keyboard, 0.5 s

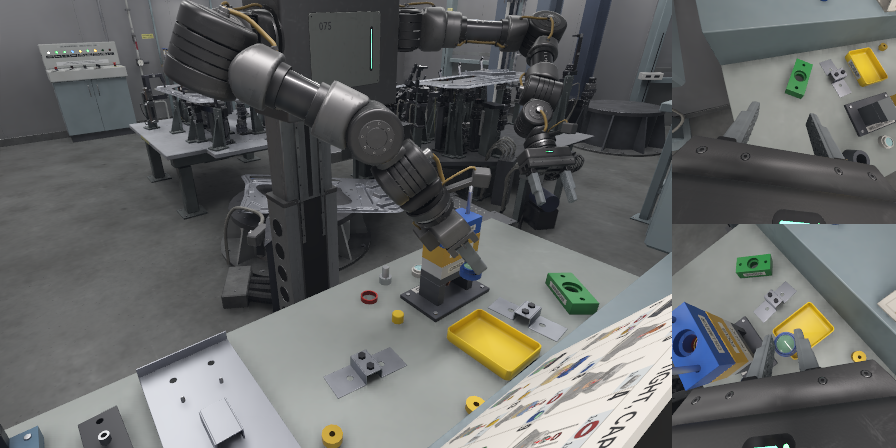R 221 360 574, 61 79 10, 17 0 -99, 28. L 498 372 853, 9 71 -70, -99 0 -13, 66. Base. Camera 528, -1 45 89, 100 2 0

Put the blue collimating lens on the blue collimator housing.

R> d28 r97 w68 q15 x9
